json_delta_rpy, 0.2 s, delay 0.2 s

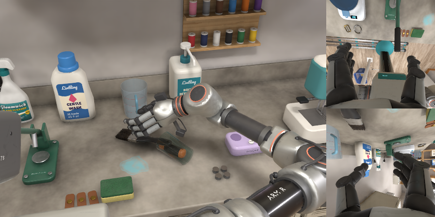R 618 -260 1078, 43 76 -48, -88 48 -2, 61, tips 0 -40 145, 23 39 147, 0 39 147, -23 39 147. L 465 135 1319, 0 0 -100, 0 -100 0, 126, tips 0 76 145, 23 -74 147, 0 -74 147, -23 -74 147. Base. Camera -161 -207 1670, 80 -14 -58, -18 -98 -1

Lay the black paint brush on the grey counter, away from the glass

{"right": {"position": {"x": 12.0, "y": 3.9, "z": -5.1}, "rotation": {"roll": -9.5, "pitch": 6.2, "yaw": -2.0}, "grip": 0.57}}
